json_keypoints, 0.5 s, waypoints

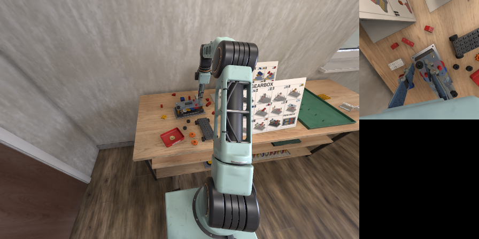R 643 -109 102, 0 0 -100, -99 15 0, 33. Base. Head -8 48. Camera -2 124 604, 66 -9 -74, -14 -99 0
{"arm": {"points": [642.7, -109.0, 222.0, 669.0, -113.3, 102.0, 616.3, -105.2, 102.0]}, "base": [0.0, 0.0, 0.000], "head": [-0.138, 0.836]}

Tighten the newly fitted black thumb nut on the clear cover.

{"arm": {"points": [642.2, -109.3, 221.6, 660.4, -90.2, 101.6, 624.6, -129.1, 101.6]}, "head": [-0.136, 0.834]}
